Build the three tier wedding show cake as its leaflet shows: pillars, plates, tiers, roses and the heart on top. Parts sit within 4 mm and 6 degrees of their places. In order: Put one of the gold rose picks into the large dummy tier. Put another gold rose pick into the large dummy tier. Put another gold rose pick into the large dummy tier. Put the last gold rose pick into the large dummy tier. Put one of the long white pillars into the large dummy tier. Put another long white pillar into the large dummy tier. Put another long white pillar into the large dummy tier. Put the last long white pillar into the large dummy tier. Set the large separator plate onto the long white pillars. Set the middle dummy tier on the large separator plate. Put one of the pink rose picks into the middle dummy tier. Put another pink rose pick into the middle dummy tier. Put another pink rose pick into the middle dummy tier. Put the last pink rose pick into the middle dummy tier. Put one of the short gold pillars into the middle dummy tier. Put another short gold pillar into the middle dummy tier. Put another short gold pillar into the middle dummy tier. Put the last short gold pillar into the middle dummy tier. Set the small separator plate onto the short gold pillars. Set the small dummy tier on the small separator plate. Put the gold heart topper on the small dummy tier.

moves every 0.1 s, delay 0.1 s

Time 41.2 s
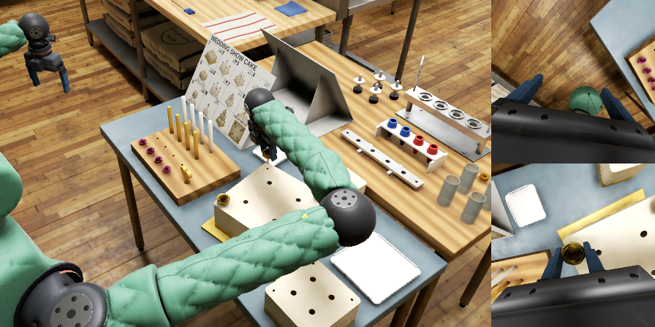C541 R522748540517598512558500419039e552681412 L339725598500600500595500468110e234698532

R500514499
R500511499
R500512498
R500515498
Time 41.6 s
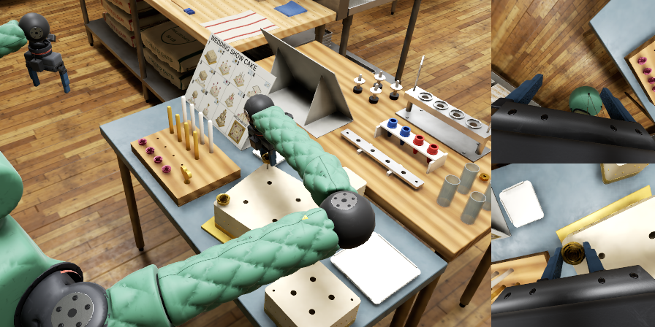C541 R521754540517598512558500419039e552684413 L339725598500600500595500468110e234698532

R500515499
R500513499
R500507499
hold
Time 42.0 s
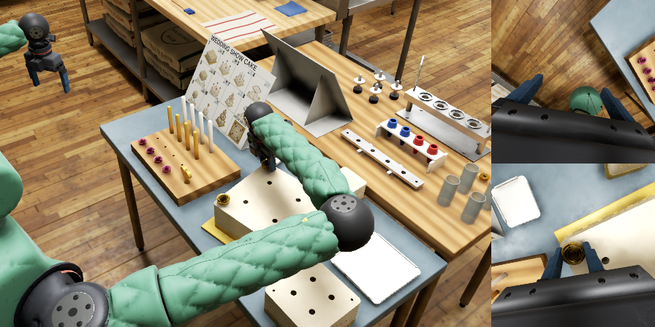C541 R521760540517598512559500419039e553687414 L339725598500600500595500468110e234698532

hold
R500498498500500500511 L512499497500502500496
R500497498 L526500495500504500490
R501487499 L542500493500506500500
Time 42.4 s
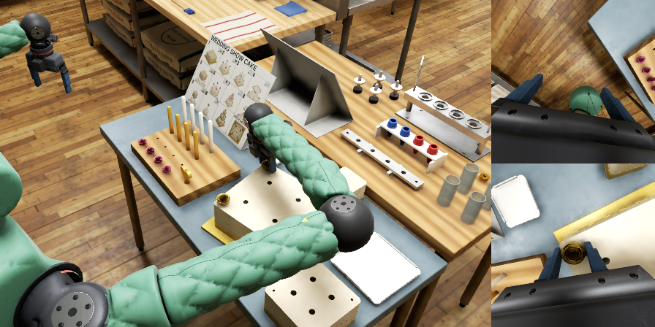C541 R521760540517598512558500419050e553687414 L342725597500600500594500466107e235697533

R502476498e498490501 L552500492500507500494
R507465490e500485493 L556501491500507500500
R513461479500500501500 L558502490501507500493
R522470467499500502500 L558502490501508500500e546491529
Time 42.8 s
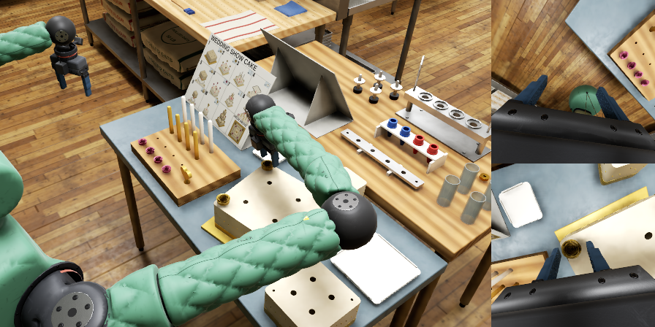C541 R523750538517598512558500419050e553683412 L363726595500600500590500457087e247694543

R529482458498500503500 L558501491500508500494e549489528
R533491454 L558501491500508500500e549490526
R533493453498500502500 L558501491500507499493e552493525
R531494454498500503500 L557502491500507499500e552496523
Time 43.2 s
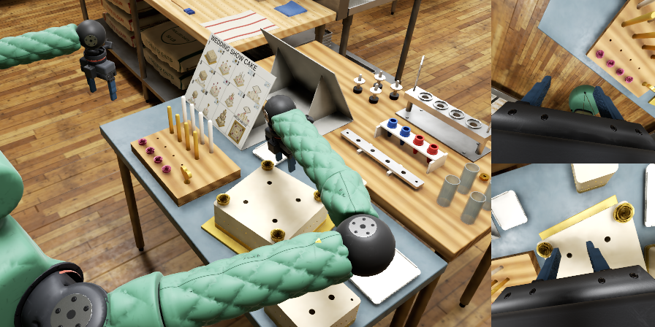C541 R535743521514598510559500419050e557681395 L386727592499600500585501448074e264689553

R532493454498500503500 L556502492500508499494e554495521
R532493454498500502500 L556502492500508500500e555494519
R533492453498500502500 L558501491501508500493
R532493454498500503500 L558502491501507500500
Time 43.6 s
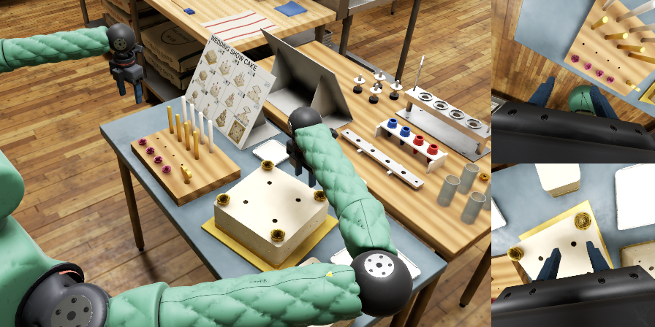C541 R548741503510599508559500419050e561683375 L410729589499600500579500439061e284687561

R532493454498500503500 L557502491500507499494
R532493454498500502500e499506464 L557502492500508499500e559499511
R531492454498500502500e498505465 L556502492500508499493e560498508
R530493455498500502500e498506469 L554501492501507500500e559499505
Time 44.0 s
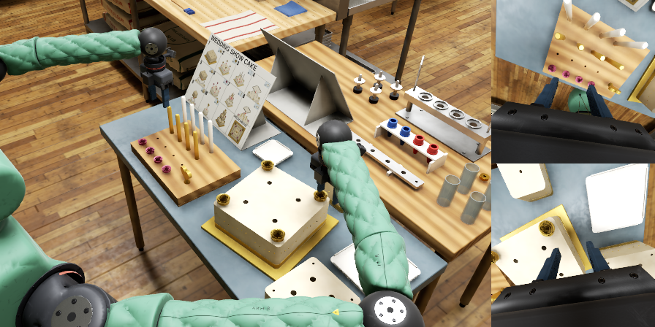C541 R562739484507600506559501419050e561687356 L434730586500600500572500430048e306685566

R531492455498500502500 L555503492500508500494e562503504
R531492456498500502500 L556502492500508499500e561502501
R531492455498500502500 L556504493500508499494
R530492455498500502500 L551508493501507499500
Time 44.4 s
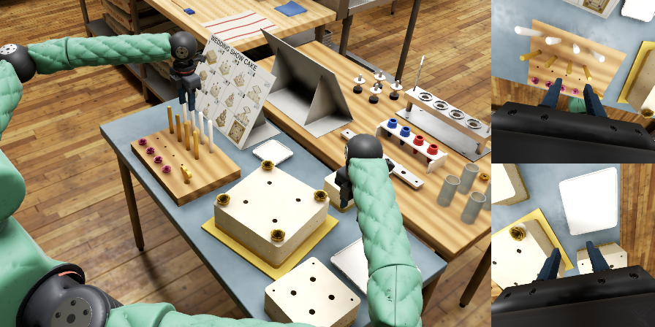C541 R575737466503600503559501419050e559690340 L457732583500600500564500423036e328684568

R528492458498501502500 L543515494501506499500
R522494467498501502500 L527521496
R515495477 L511521499e519511499
R506496488 L500514501500500500500
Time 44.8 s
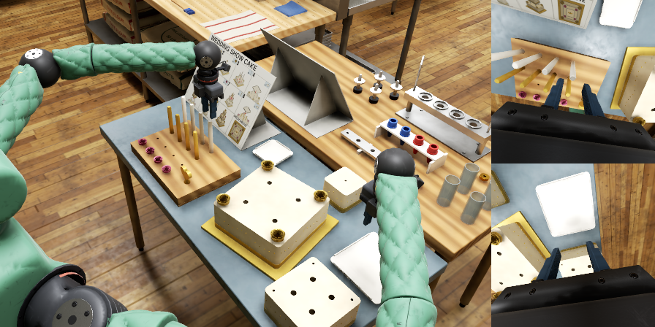C541 R587735450500600501558501419050e556694327 L473740581500600500559500419036e346688567

hold
hold
hold
hold
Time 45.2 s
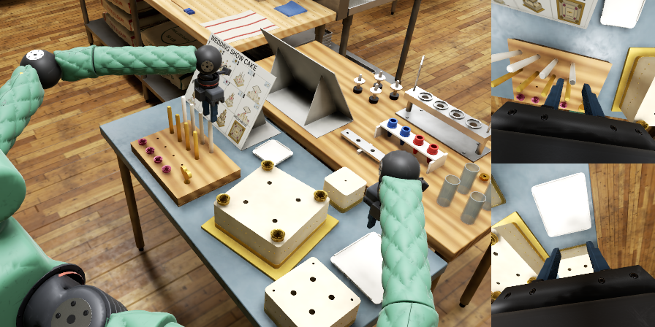C541 R587734449500600501558501419050e556694326 L473741581500600500558500419036e347688567

R499498500
R498497501
R497497501 L496498500
R497497501
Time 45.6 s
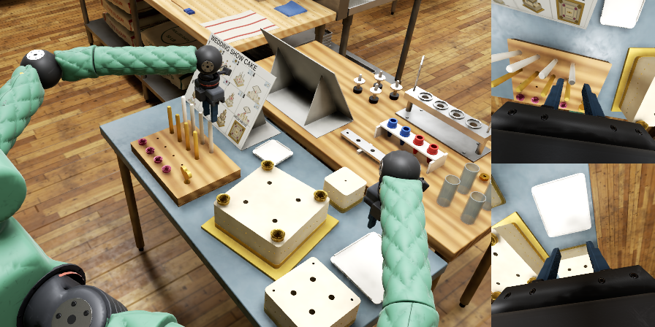C541 R587734449500600501558501419050e556694326 L473741581500600500558500419036e347688567

L497499500
L498499500
hold
L499499500
L499507500
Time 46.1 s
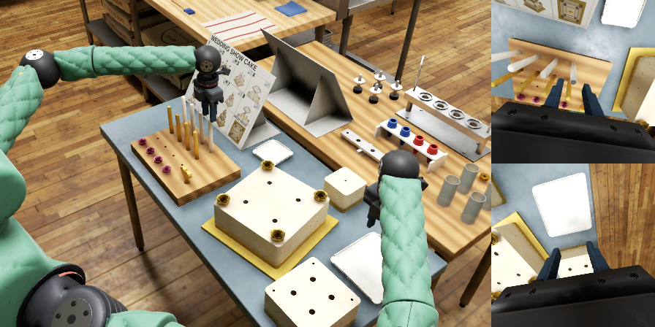C541 R587734449500600501558501419050e556694326 L472741581500600500558500419036e346688567

L499516500
L498525500
L499526500500500499500
L499522499
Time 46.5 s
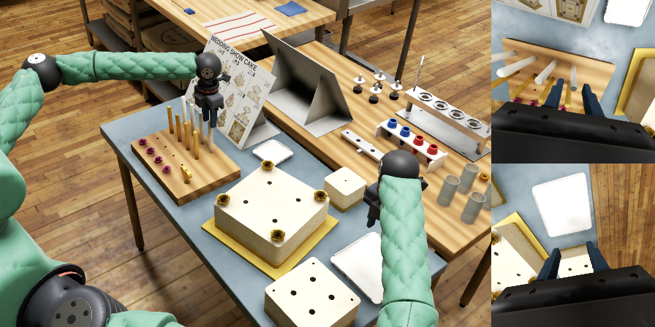C541 R587734449500600501558501419050e556694326 L472749581500600500558500419036e346692567

L499515499
L498508499
hold
hold
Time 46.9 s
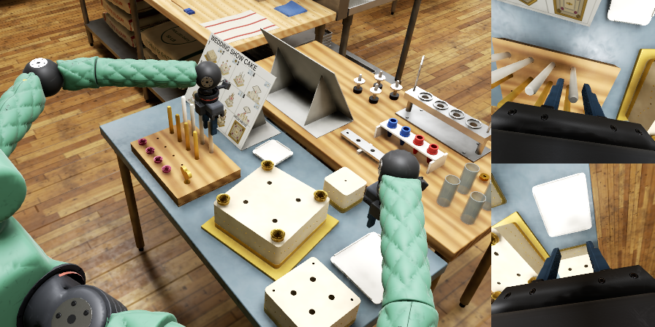C541 R587734449500600501558501419050e556694326 L472755581500600500558500419036e346696568

L499498500500500500464
Le510501499
hold
hold
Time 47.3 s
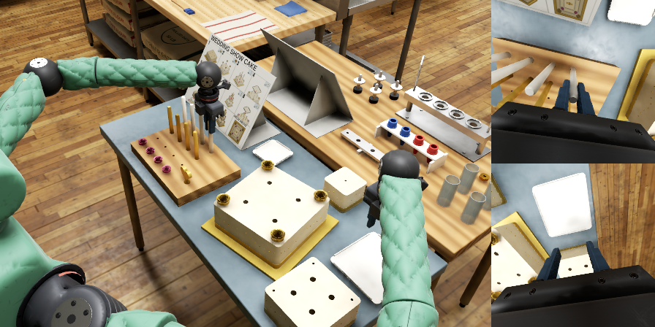C541 R587734449500600501558501419050e556694326 L472755581500600500558500419014e346696568

L498498499
L499487500
L499473499
L501457495e510481496
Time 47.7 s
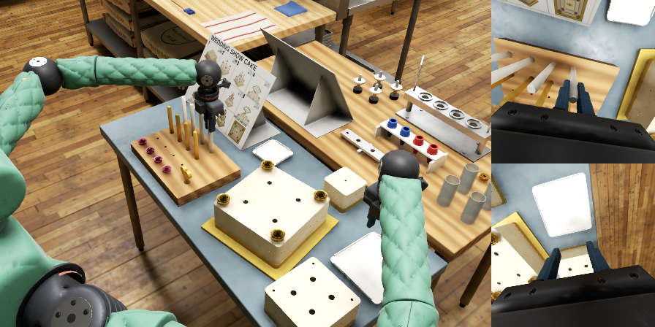C541 R587734449500600501558501419050e556694326 L473752581500600500558500419014e346695568

L503450489
L511453476
L519467462
L525479452e533490492
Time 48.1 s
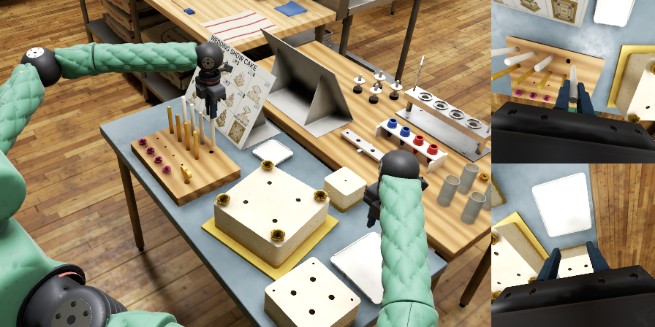C541 R587734449500600501558501419050e556694326 L476735574500600500558500419014e348686566

L526485449e534490491
L526488447
L525489447
L525488447
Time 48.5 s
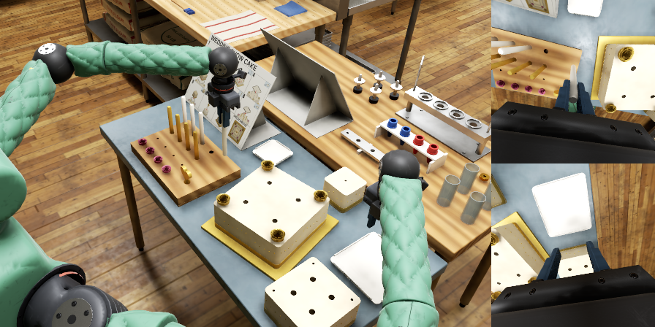C541 R587734449500600501558501419050e556694326 L487729553500600500558500419014e359681563

L525488448e539493486
L526488448
L526488448
L526489447
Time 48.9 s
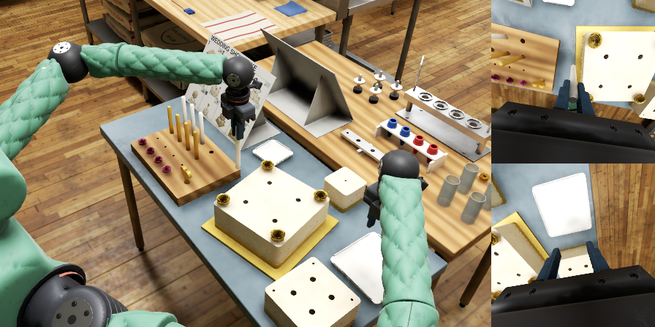C541 R587734449500600501558501419050e556694326 L498725532500600500558500419014e372677558

L526489448e543494479
L526489447e543493477
L526487447e543493475
L525488447e543496474
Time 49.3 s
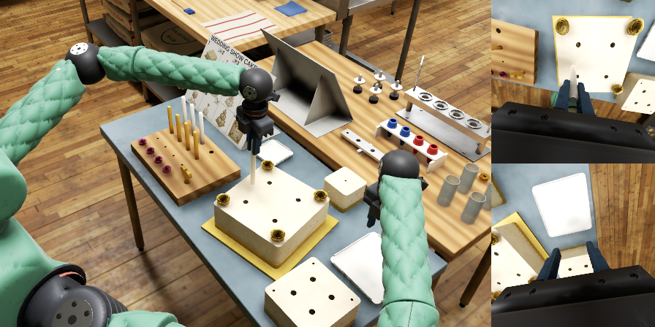C541 R587734449500600501558501419050e556694326 L511720508500600500558500419014e391672548

L525489449e543497472
L525494449e542499471
L523501453
L515511468
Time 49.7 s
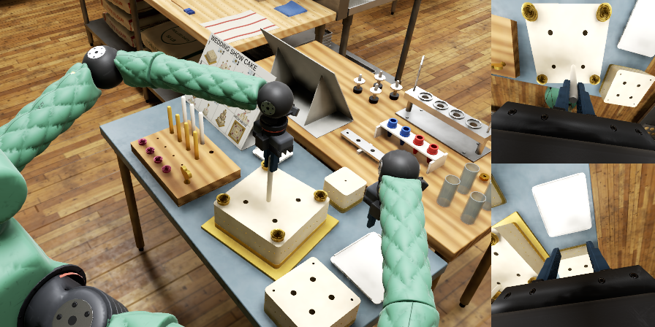C541 R587734449500600501558501419050e556694327 L522719488500600500558500419014e406670538

L506518484
L500515496
hold
hold
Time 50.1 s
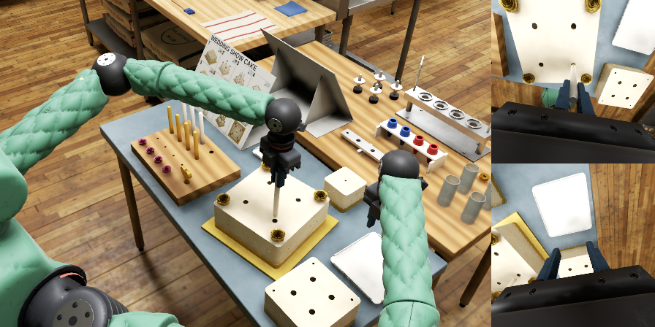C541 R587734450500600501558501419050e556694327 L524724483500600500558500419014e409673537

hold
hold
hold
L499506500
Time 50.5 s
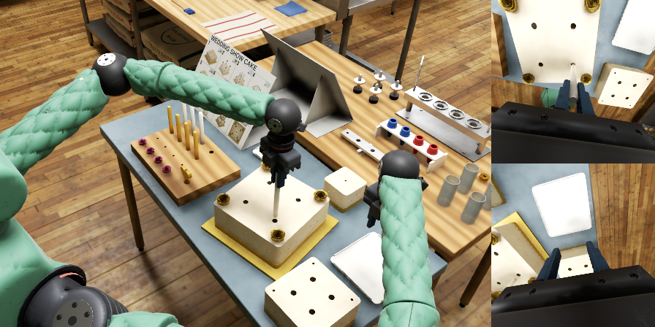C541 R587734449500600501558501419050e556694326 L524724483500600500558500419014e409673537

L498513500
L498515500
L498512500
L499515499e507509497
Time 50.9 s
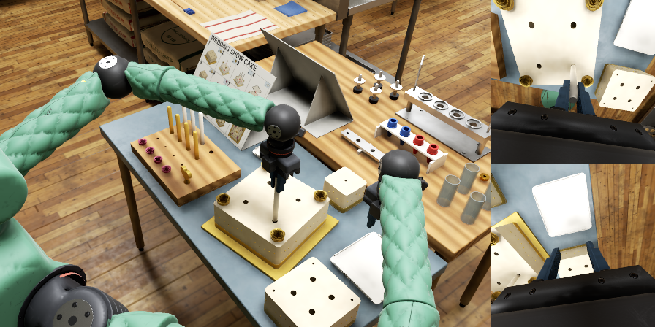C541 R587734449500600501558501419050e556694327 L524729483500600500558500419014e409676537

L499521499501500500500
L499529499
L498537500
L498538500
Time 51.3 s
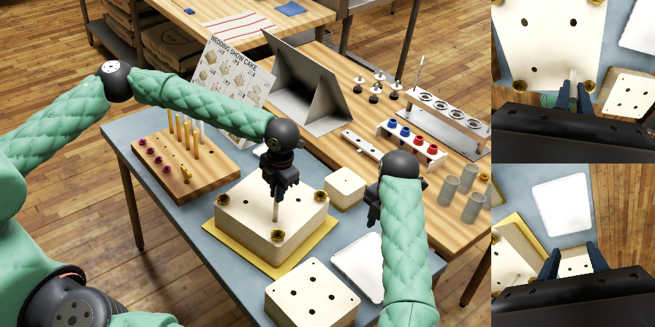C541 R587734449500600501558501419050e556694327 L524742483500600501558501419014e410682538

L498535500e506524500
L498525500e507518498
L499516500e505513498
L499506500e505508497
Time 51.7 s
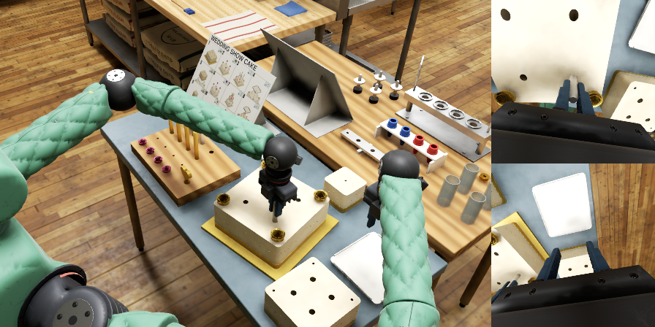C541 R587734449500600501558501419050e556694327 L524754483500600501558500419014e410688539

hold
hold
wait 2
L498499499500500500522
hold
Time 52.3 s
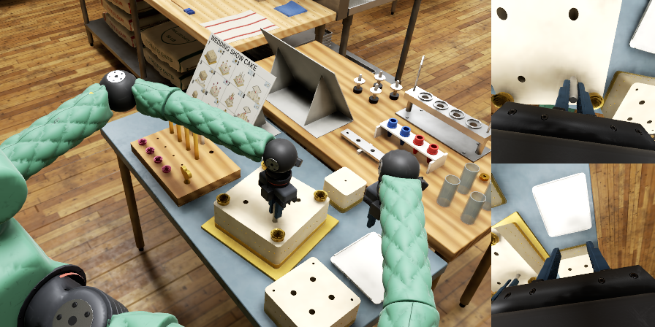C541 R587734449500600501558501419050e556694327 L524754483500600501558500419014e410688539

L499499500
hold
L499496500
L498485499
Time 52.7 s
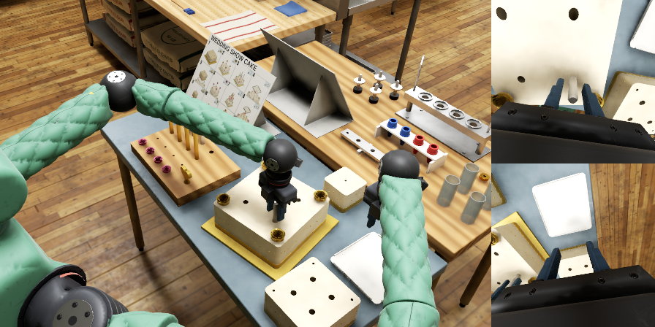C541 R587734449500600501558501419050e556694327 L524755483500600501558500419036e411688539

L498472500
L495459506e498483498
L490455515
L482465530
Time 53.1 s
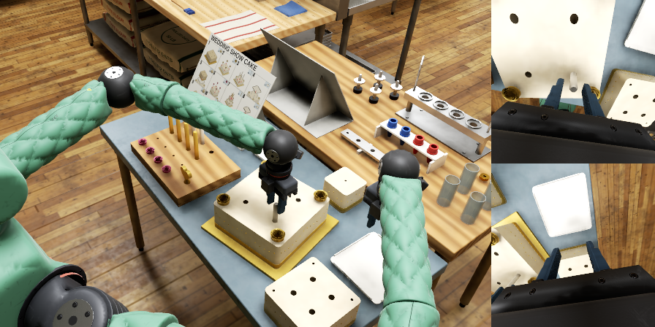C541 R587734449500600501558501419050e556694327 L523743485500600501558500419036e407681540

L475482543
L471494552e469504522
L470496552e467503521
L470497551e469504519
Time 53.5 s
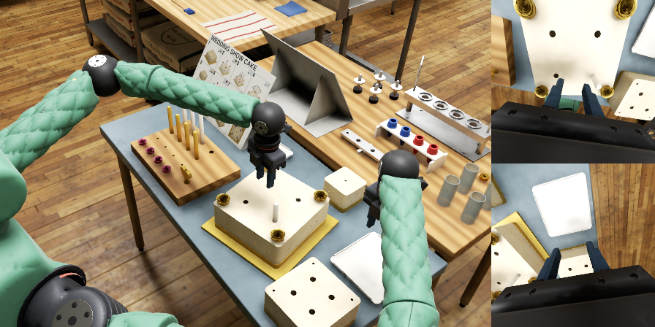C541 R587734449500600501558501419050e556694327 L515736500500600500558500419036e397680547

L470497552e467507519
L470496551e468507517
L470496552e470507515
L471497551e472507513
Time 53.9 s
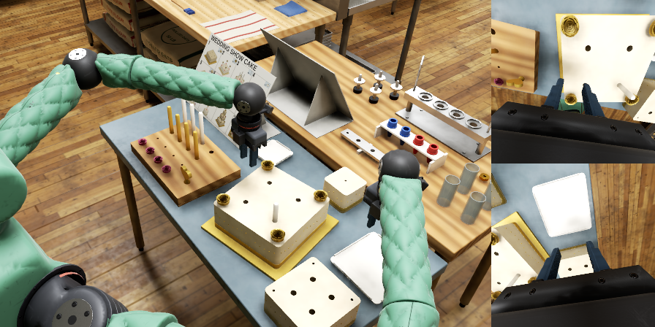C541 R587734449500600501558501419050e556694326 L503735521500600500558500419036e381680555

L471497552500500500500e472506512
L470497552e472507511
L470497551e473508510
L470497551e476506508
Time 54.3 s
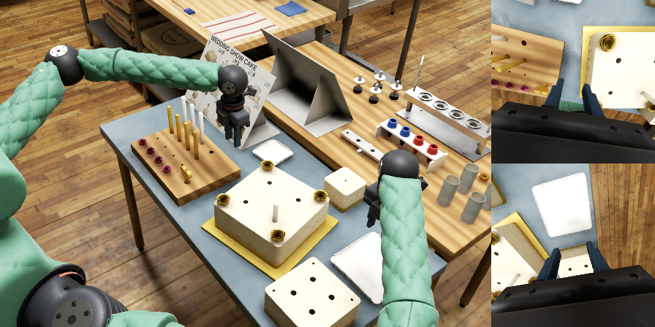C541 R587734449500600501558501419050e556694326 L492734543500600500558500419036e366681561

L471497551e477506507
L471497552e479507506
L470497553e479508506
L471497550500500500500e482506504
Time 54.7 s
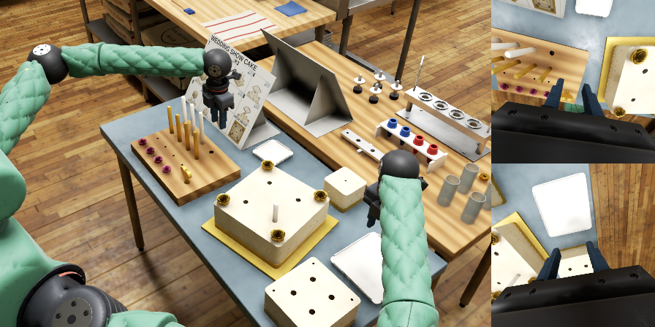C541 R587734449500600501558501419050e556694326 L480734564500600500558500419036e352683565

L471497550e483505503
L472503549e487508503
L475510543
L482518530
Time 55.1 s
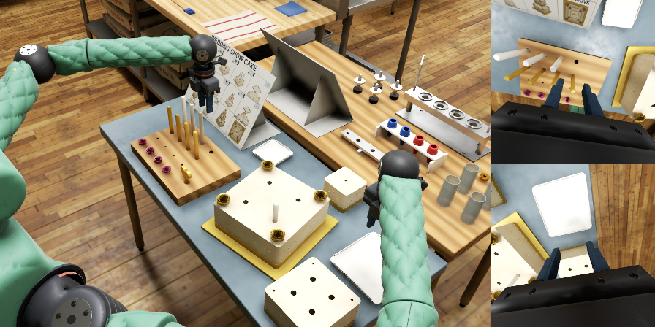C541 R587734449500600501558501419050e556694326 L468734585500600500558500419036e342684567

L491521513
L497514503
hold
hold
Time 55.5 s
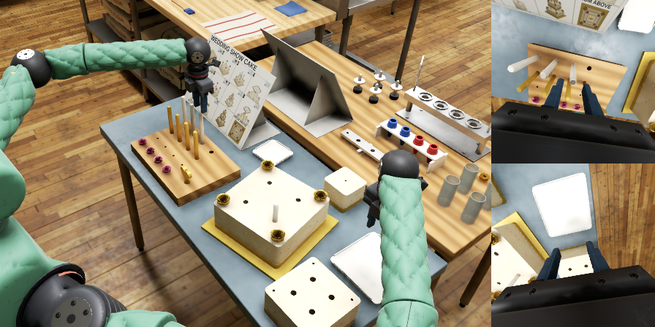C541 R587734449500600501558501419050e556694326 L464742593500600500558500419036e339689568

hold
L499508500
L499518500
L499526500e509515501
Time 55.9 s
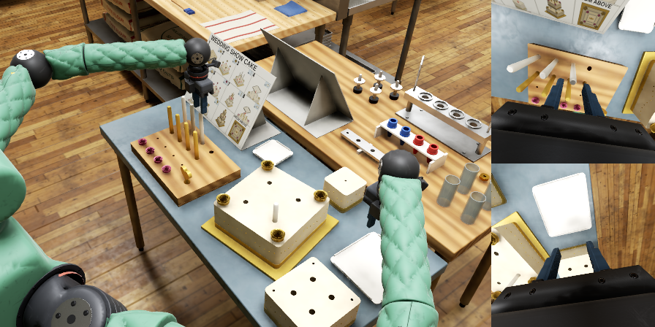C541 R587734449500600501558501419050e556694326 L464743593500600500558500419036e339689568

L499525500e509514501
L498521499e507511500
Re502497508 L498516499
L499507499
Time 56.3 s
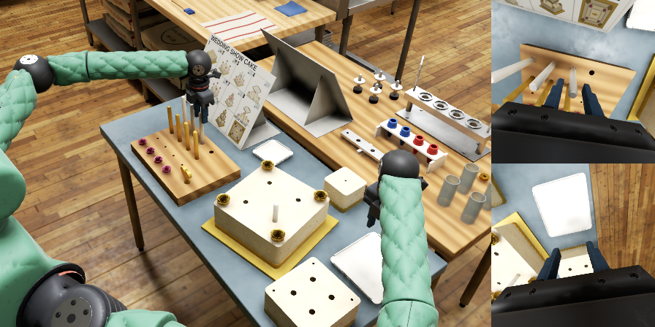C541 R587734449500600501558501419050e556694326 L464753593500600500558500419036e339694568

L499500499
hold
L499498500500500500464
L499498500
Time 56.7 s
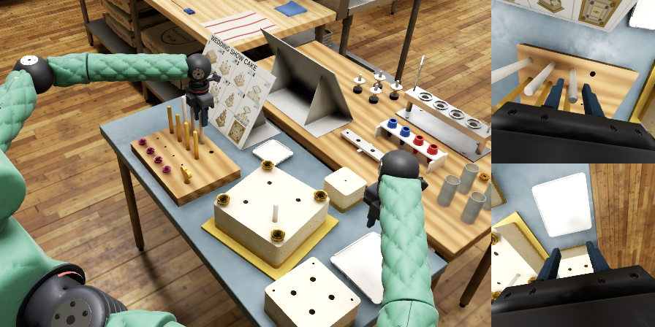C541 R587734449500600501558501419050e556693326 L464755593500600500558500419036e339694568

hold
hold
L498496499
L499486499
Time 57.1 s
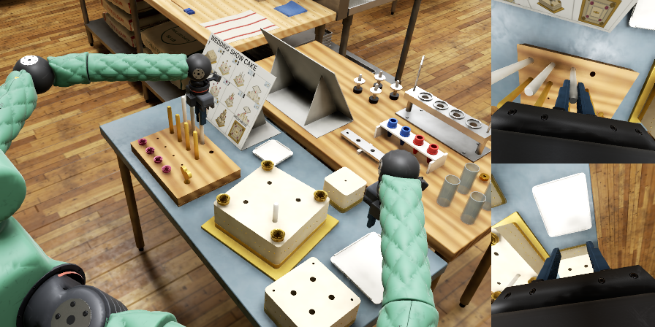C541 R587734449500600501558501419050e556693326 L464755593500600500558500419014e339694568

L499472499
L502456497
L505448492
L515452481e524482495
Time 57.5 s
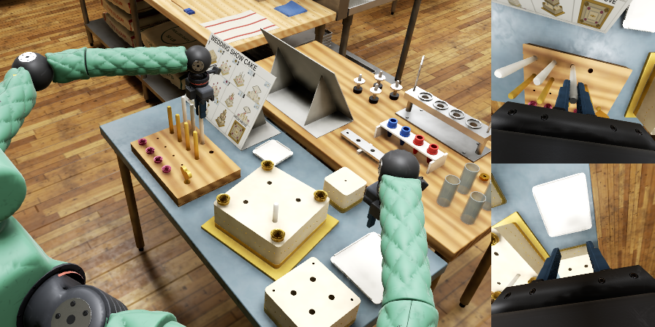C541 R587734449500600501558501419050e556693326 L464745593500600500558500419014e339690568

L525460470e532482493
L533474461e540488492
L536483458e542493491
L538488456e543495490
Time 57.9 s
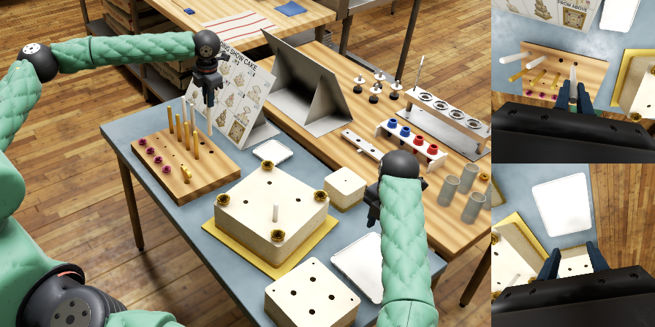C541 R587734449500600501558501419050e556693326 L474729582500600500558501419014e348682566

L537488456e544496489
L537487455e545496487
L537487455e546496485
L537488455e547496483
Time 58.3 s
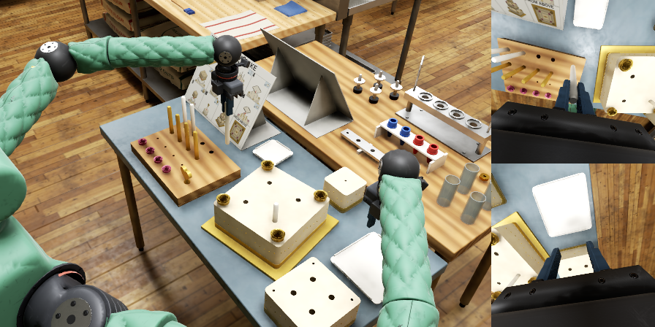C541 R587734449500600501558501419050e556693326 L492724562500600500558500419014e367677560

L538488455e547497481
L538488455e548498479
L537488456e548497477
L537488456e547497475
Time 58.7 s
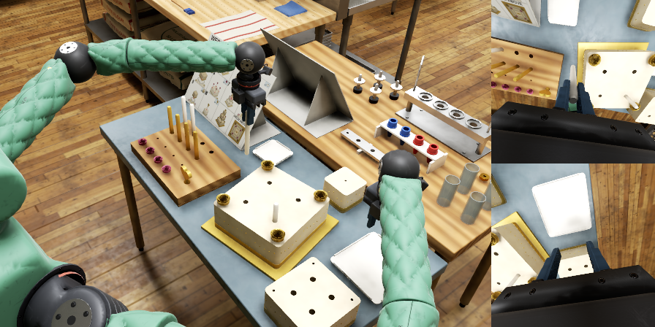C541 R587734449500600501558501419050e556693326 L506721545500600500558500419014e380675555

L538487455e549497472
L538487454e550498469
L537488456e549498467
L537489455e548500465
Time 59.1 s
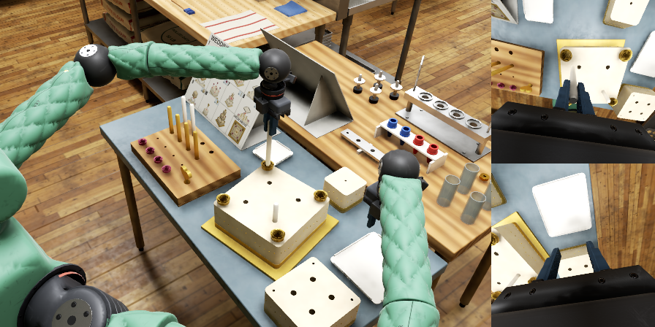C541 R587734449500600501558501419050e556693326 L522716528500600500558500419014e397672545

L537491456e548501463
L532504461e543508467
L527518467e537515472
L516526480e525520483
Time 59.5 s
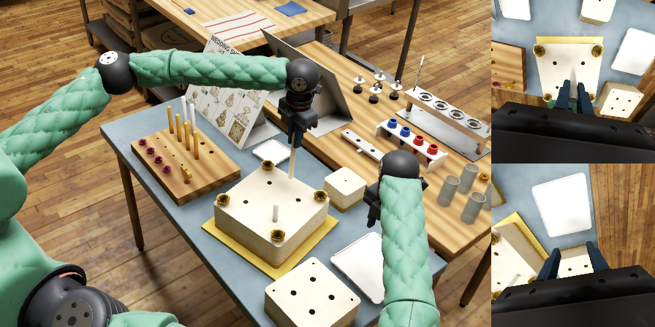C541 R587734449500600501558501419050e556693326 L538714510499600500558501419014e413670532

L506525491e516519491
L500516498
hold
hold
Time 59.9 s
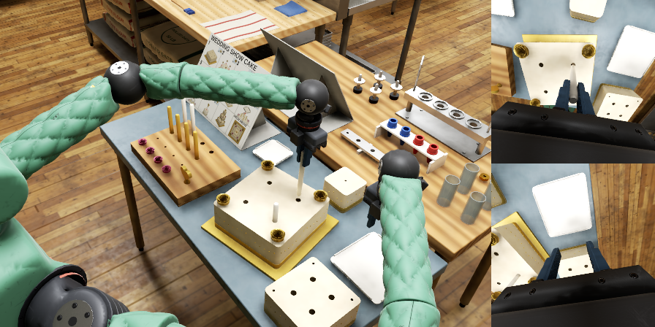C541 R587734450500600501558500419050e556693327 L543725505500600500558500419014e418675529

hold
hold
hold
L498506500
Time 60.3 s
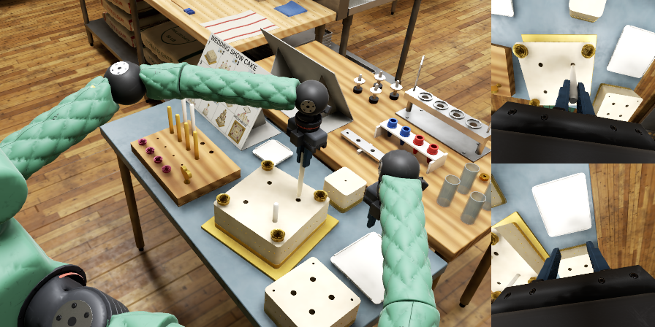C541 R587734449500600501558501419050e556693326 L543724504500600500558500419014e418675529

L498512500
L498515500
L499512500500500499500
L499515500
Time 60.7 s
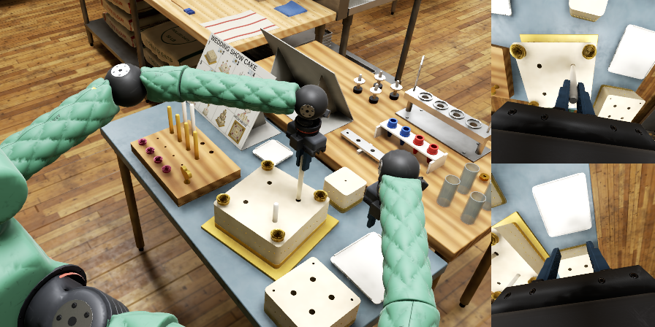C541 R587734449500600501558501419050e556693326 L543729504500600500558500419014e418679530

L498520500
L498530500e507520498
L498538500e508523498
L499538499e509525497
